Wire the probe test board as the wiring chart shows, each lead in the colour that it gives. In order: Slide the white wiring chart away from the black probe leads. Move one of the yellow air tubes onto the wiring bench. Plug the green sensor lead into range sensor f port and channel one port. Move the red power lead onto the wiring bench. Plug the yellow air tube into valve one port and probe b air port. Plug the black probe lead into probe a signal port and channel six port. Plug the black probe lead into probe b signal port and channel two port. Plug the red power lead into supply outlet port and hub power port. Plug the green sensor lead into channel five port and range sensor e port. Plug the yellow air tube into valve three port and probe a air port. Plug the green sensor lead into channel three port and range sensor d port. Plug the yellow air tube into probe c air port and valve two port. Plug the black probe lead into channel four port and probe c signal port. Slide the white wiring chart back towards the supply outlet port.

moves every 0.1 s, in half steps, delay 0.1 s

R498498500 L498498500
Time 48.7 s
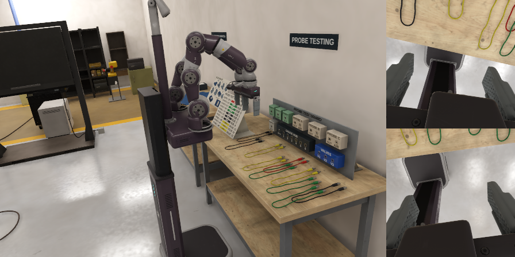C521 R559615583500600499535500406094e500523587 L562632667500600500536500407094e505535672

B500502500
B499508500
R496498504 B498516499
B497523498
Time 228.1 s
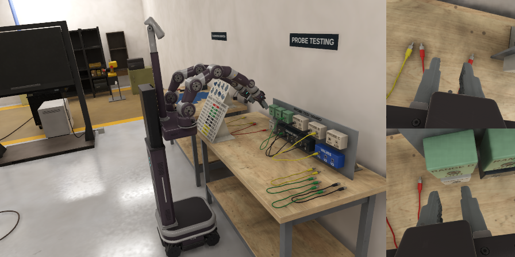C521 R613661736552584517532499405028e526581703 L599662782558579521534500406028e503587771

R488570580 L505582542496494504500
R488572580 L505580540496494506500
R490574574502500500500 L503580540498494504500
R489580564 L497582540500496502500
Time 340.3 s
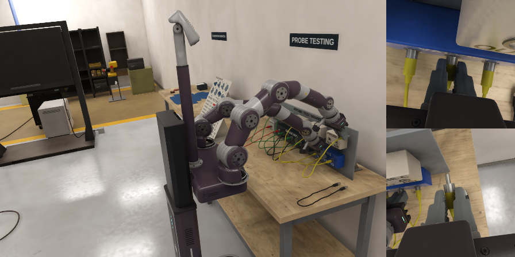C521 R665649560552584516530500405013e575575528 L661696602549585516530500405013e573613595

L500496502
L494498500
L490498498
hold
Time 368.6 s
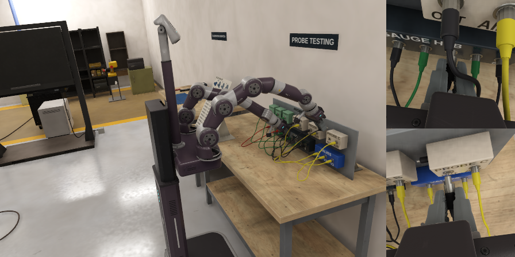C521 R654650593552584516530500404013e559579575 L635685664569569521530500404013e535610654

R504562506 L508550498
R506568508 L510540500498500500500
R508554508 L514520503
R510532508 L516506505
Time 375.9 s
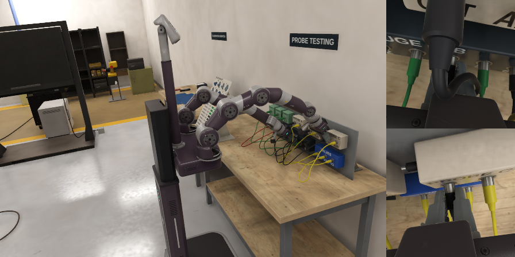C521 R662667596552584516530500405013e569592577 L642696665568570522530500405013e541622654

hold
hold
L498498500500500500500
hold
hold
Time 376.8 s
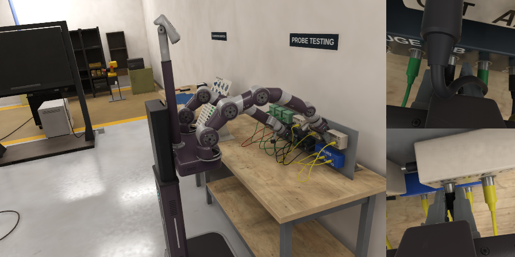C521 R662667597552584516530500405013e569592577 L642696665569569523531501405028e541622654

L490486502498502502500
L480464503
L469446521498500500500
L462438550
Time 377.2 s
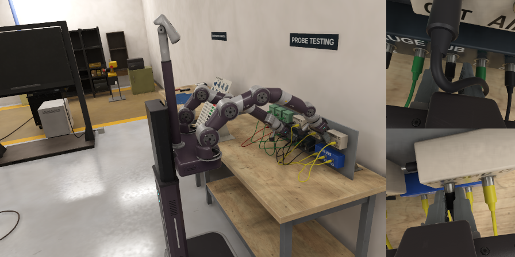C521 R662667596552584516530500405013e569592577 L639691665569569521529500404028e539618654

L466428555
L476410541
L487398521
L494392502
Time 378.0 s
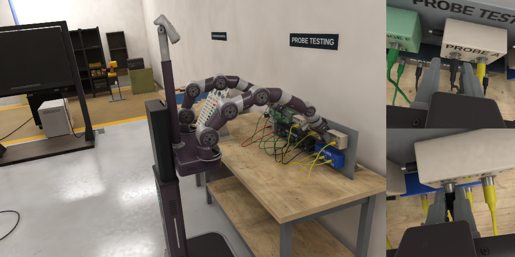C521 R662668597552584516530500405013e569592577 L634653668569569521530500405028e530588657

L501478474
L498492490
hold
hold
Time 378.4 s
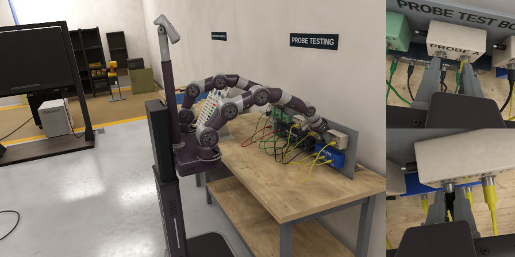C521 R662668597552584516530500405013e569592577 L635650663569569521530500405028e529586654

L498498502
R498498502500500500515
hold
hold
hold
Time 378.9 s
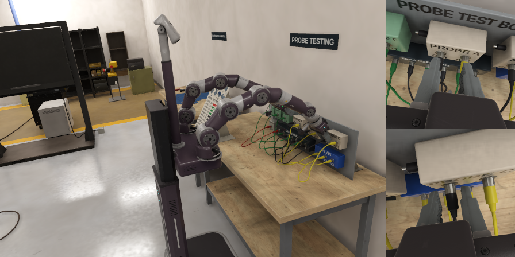C521 R662668597552584516530500405028e569592577 L635650663569569521530500405028e529586654

hold
R490486498
R482468495
R474446493
R470430493
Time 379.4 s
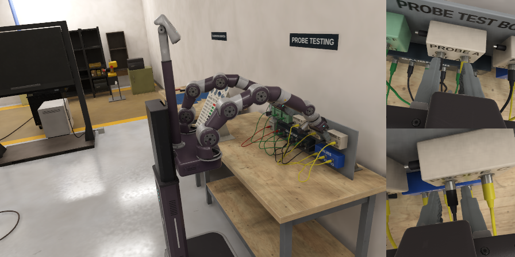C521 R660665596553584516530500405028e567589577 L635650663569569521530500405028e529586654

R472434495
R480450497500500502500
R490470498
R496486500
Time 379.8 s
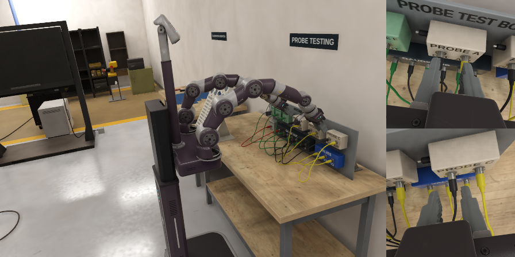C521 R655652595553583516530500405028e560580575 L635650663569569521530500405028e529586654

hold
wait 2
R496498500
hold
R496498502
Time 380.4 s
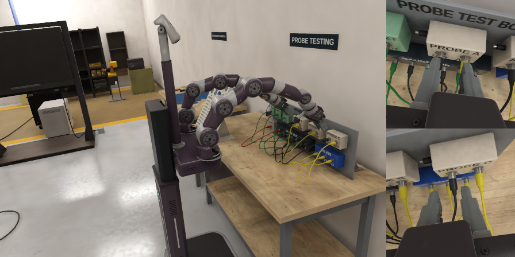C521 R655650595552584516530500405028e560580575 L635650663569569521530500405028e529586654

hold
hold
hold
B500502500
B499507500
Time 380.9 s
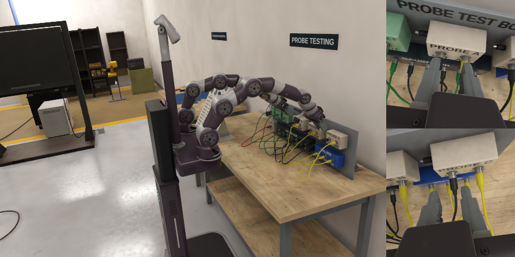C521 R654650595552584516530500405028e560579575 L635650663569569521530500405028e529586654

B499514500
B498521500
B497528500
B496535500
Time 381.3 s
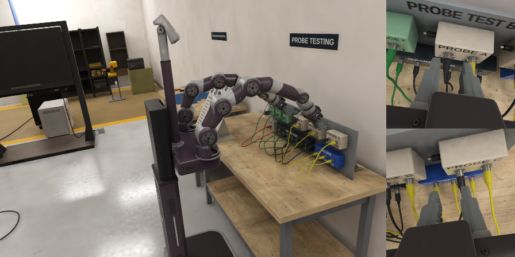C521 R652650600552584517530500405028e557579581 L633650668569569521530500405028e527586659

B496541500
B495546500
B495551500
B494556500
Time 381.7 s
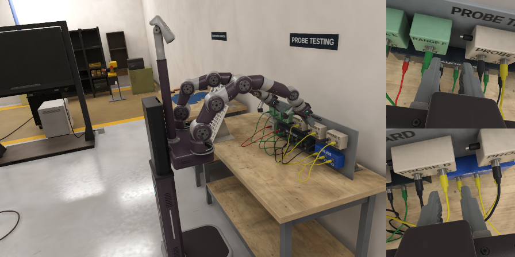C521 R645650616552584516530500405028e550579597 L626650684569569521530500405028e520586676

B494559500
B493563500
B493566500
B493569500
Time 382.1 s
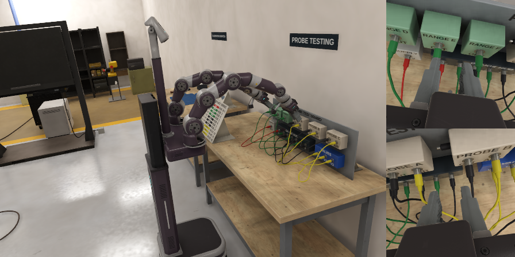C521 R635650641552584516530500405028e540579621 L615650709569569521530500405028e510586700

B493569501
B492571501
B493571500
B493569500
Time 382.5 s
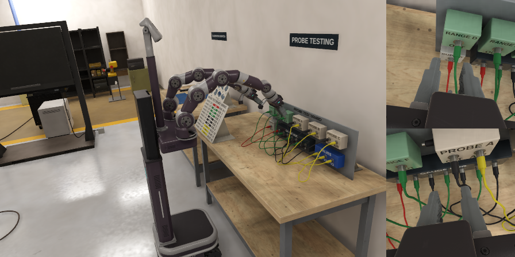C521 R623650670552584516530500405028e528580650 L603650738569569521530500405028e498586729

B493568500
B493566500
B493563500
B494560500
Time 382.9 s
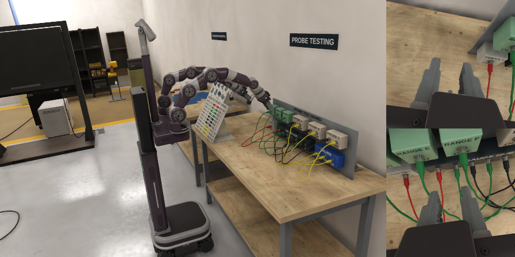C521 R611650698552584516530500405028e516580678 L591650766569569521530500405028e486586757

B494555500
B495550500
B495545500
B496540500
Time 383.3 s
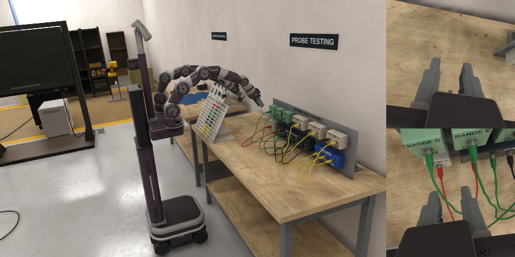C521 R601650721552584516530500405028e506580701 L581650789569569521530499405028e476586780

B497533500
B497527500
B497520500
B499514500
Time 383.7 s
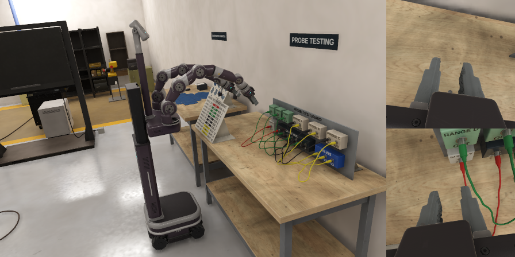C521 R595650736552584516530500405028e500580715 L575650804569569521530499405028e470586794

B500507500
hold
hold
hold
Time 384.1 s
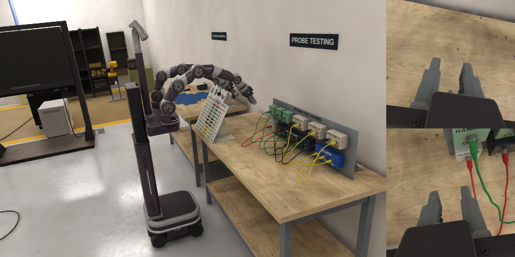C521 R594650739552584516530500405028e499580719 L574650807569569521530499405028e468586797

hold
hold
hold
hold
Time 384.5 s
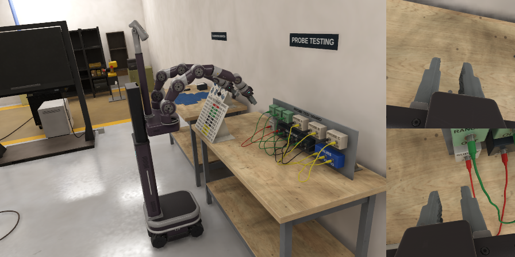C521 R594650738552584516530500405028e499579719 L574650806569569521530500405028e468586797

hold
R478502489498500504496 L476496511498500504497
R457506478496500508488 L455494524496500508500
R437508468496500512500 L433490537495500514500
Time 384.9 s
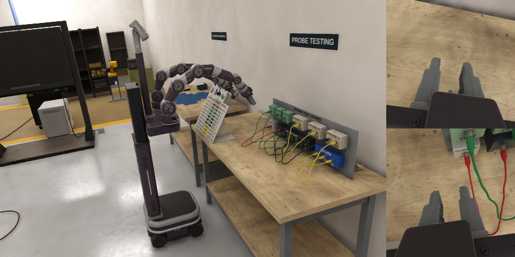C521 R591651737550585516530500405016e498579718 L571650808567571521530499405028e467585798

R422512461495500516493 L418490547495500518500
R414514455495500518500 L410490552495498520500
R412516453495500518492 L408490552495498522489
R410522460493498518500 L408490552493500522500
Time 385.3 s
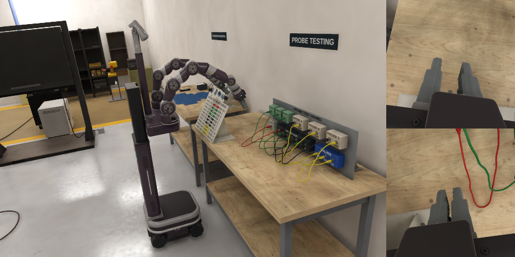C521 R574654728540591513530500405000e490572715 L554648818558579518530500405014e458575802

R409526468493498518500 L410490552493500520496
R409530482495500518500 L410490552495498520500
R408538494495500516500 L408488552495498522500
R408540502495500514500 L408488552493500522500
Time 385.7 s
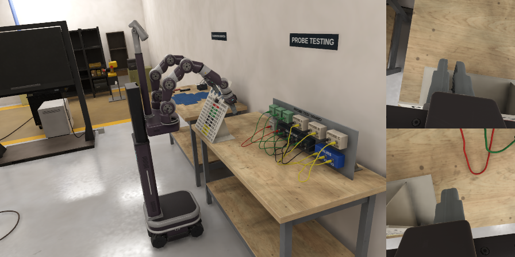C521 R554661722529595509531500405000e481568713 L534645829546588514530500405010e446568807

R410542506496500512500 L406490552493500522490
R414540507496500512500 L406492550495498522500
R422538505496500512500 L408500546495498522500
R440528502498500508500 L415526533495500520500
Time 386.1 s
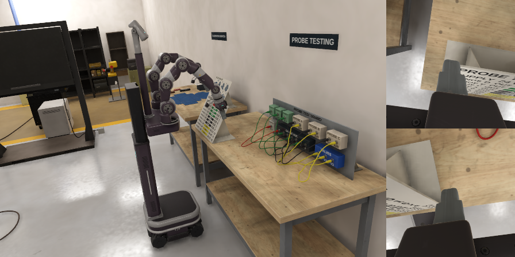C521 R535670723520598506531500405000e475566714 L514644840532594510531499405000e437564809

R460518504498500506500 L425554517495500516500
R480508501 L438574500496498512500
R492502500 L450584490498498510500
L457584488500500508500
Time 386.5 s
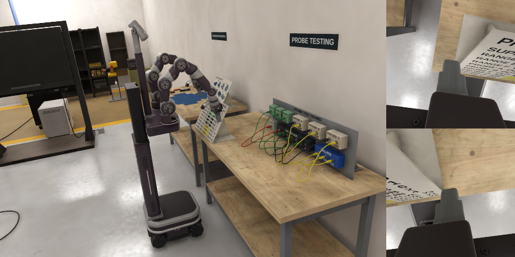C521 R528674724517598505531500405000e473566714 L499657843522597506531499405000e434564811

L459578488498500508500
Re500502500 L468558491498500506500e527500515
L478538493
L488518496500500502500
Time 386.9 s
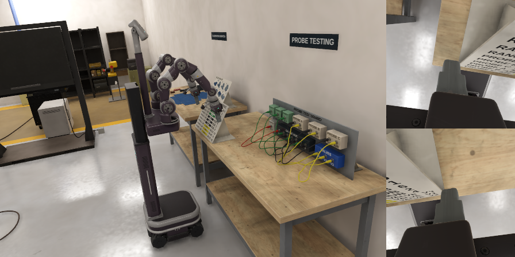C521 R528674724517598505531500405000e473566714 L492672840517598505531500405000e438566813

L496504498
L498498498
R498498498
hold
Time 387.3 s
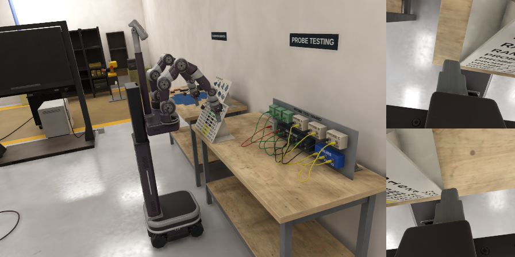C521 R528674724517598505531500405000e473566714 L491674840516599505531500405000e440567814

hold
hold
R500498498
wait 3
R500524504 L504522498
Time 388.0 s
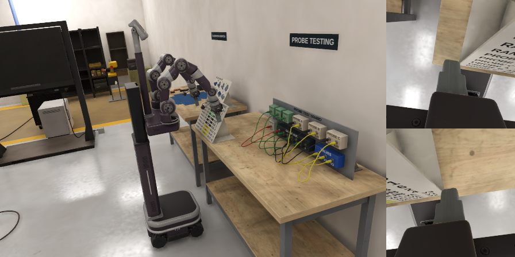C521 R528674723517598505531500405000e473566714 L491674840516599505531500405000e440567814

R504548510 L510548498
R509564514 L514562497
R509568514 L514566493500500498500
R503558514 L512556490
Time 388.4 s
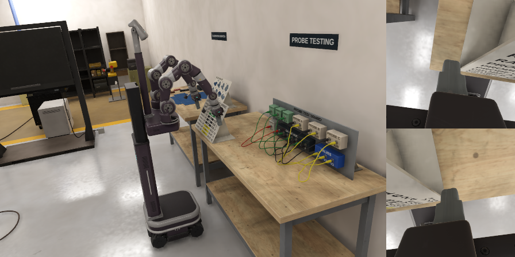C521 R529683725516599505531500405000e480570716 L493683840516599505531500405000e446571817

R499538516 L508538488
R495518514 L506518488
R494504512 L502504488
L500498492
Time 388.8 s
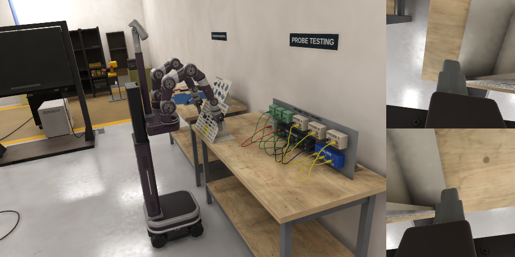C521 R530692729516599505531500405000e486576719 L496693837517598505531500405000e452577818

R498498502
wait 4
R498498502 L500498498
R496498502
R496498502 L500500496
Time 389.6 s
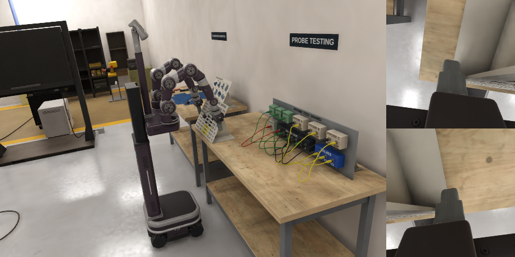C521 R530693729517598505531500405000e486576719 L496692836517598505531500405000e453577818

hold
hold
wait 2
R506496506 L508500500
R522496509 L524500505
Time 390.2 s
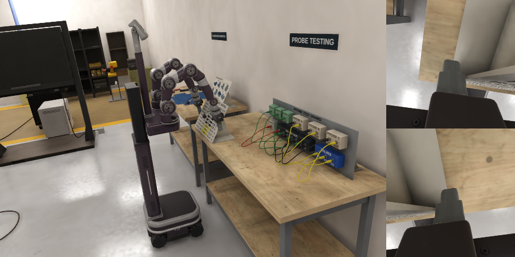C521 R530692730517598505531500405000e486576719 L496693836517598505531499405000e453577818

R539498514 L540500510
R551498518 L551500512
R555498520 L557500514
R555498520 L559500514
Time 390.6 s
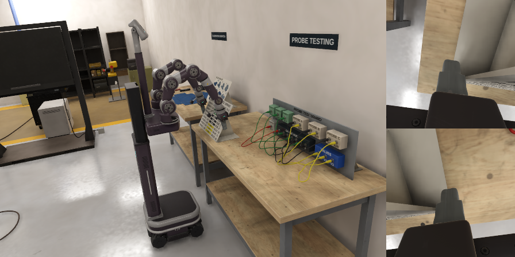C521 R539692732516599505531500405000e490579720 L506693839517598505531500405000e457579819

R555498520 L559500514
R555498520 L559498516
R555496520 L557498514
R553496520 L555498514
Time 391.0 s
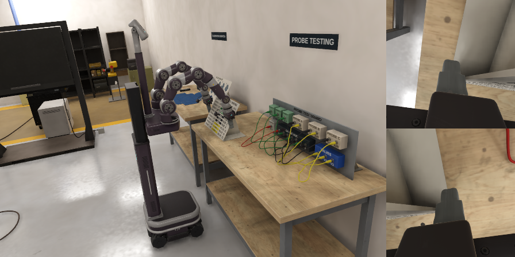C521 R552692736516599505531500405000e497584722 L519693843516599505531500405000e465584821

R545498518 L546498510
R533498515 L536498507
R520496509 L522498503
hold
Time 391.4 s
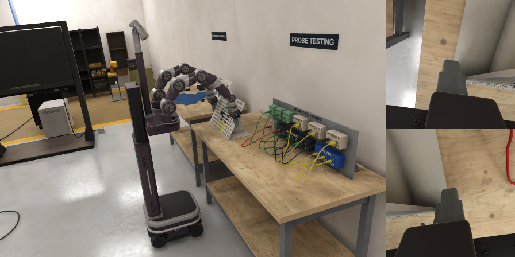C521 R562692739516599505531500405000e502589724 L528693846516599505531500405000e470589823

L502498496
hold
hold
R502498492 L494494508
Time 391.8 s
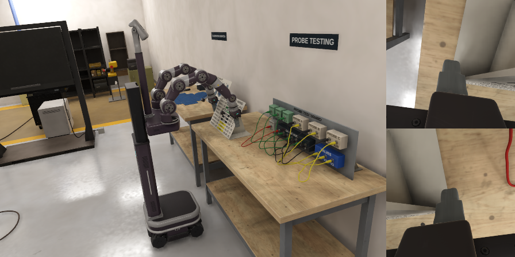C521 R562692739516599505531500405000e503589724 L529693846517598505531500405000e471590823

R503492480502498500500 L489486518502500500500
R497468478 L485464517
R491440484 L482440507
R485422487 L480422503
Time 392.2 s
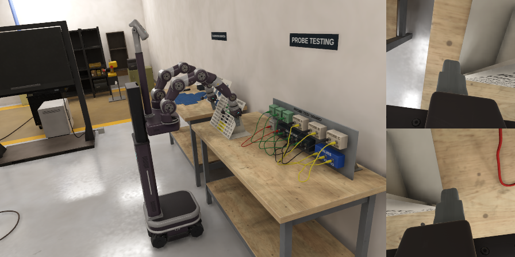C521 R563688736516598506531501405000e502587722 L527687849517598506531500405000e468587824

R483412485500500500510 L478412503500500500510
R479408487 L476410499
R475410487500500500523 L472410495500500502513
R472418489 L470418493
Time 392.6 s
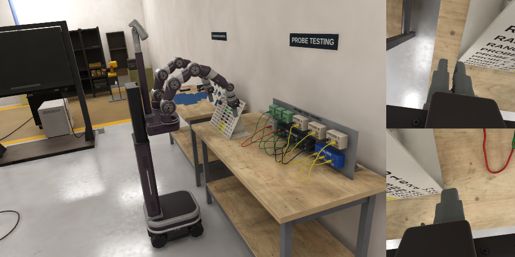C521 R559669733517598506531501405000e493576719 L522668849517598506531500405022e460576821

R472426491498500502526 L472426491500500500505
R476444493 L476444493
R484462495500500502500 L482464495498500502500
R492480496 L492480498
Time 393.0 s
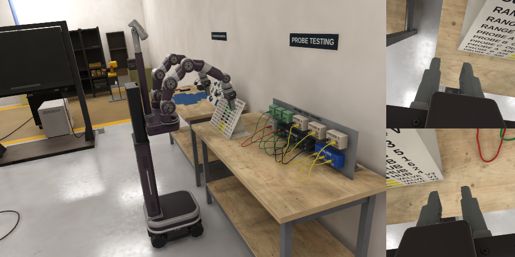C521 R553654731517598506531500405029e483568717 L516654848518598506531500405028e450568817

hold
hold
hold
hold
